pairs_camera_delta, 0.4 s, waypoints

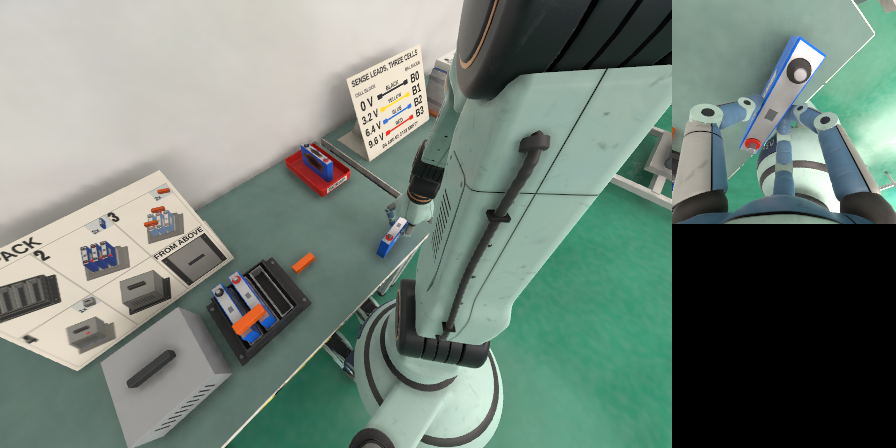R 195 14 659, 0 54 84, 78 53 -34, 14, tips 0 -34 146, 5 3 145, -5 3 145. Base. Camera 650, 0 -54 -84

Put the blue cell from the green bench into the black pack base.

position x=+0 y=-13 z=-21 rotation rx=+0.0 ry=+0.1 rz=+0.0 grip=+11 thumb thumb_x=+0 thumb_y=+28 thumb_z=-12 index index_x=-30 index_y=-17 index_z=-28 middle middle_x=+29 middle_y=-17 middle_z=-27 | base forward=+0 left=+0 turn_left=+0.0
